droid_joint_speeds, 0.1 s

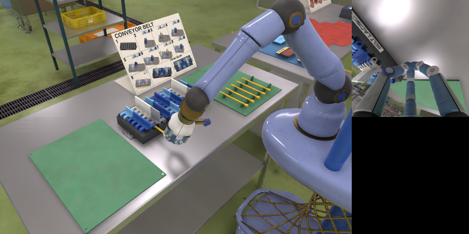R joints -52 37 11 100 -47 40 -23, 400 416 44, 42 0 -91, -45 87 -21, 0, tips 0 -5 147, 6 4 146, -6 4 147. Torso joints 530. Base. Camera -133 914 725, 56 -54 -62, -69 -72 0

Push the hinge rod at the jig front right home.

[0.05, 0.02, 0.01, -0.05, 0.01, 0.01, -0.07, 0.89, 0.000, 0.000, 0.000, -0.011, -0.005, -0.010, 0.000, 0.000, 0.000, 0.000, 0.000, 0.000, 0.00]
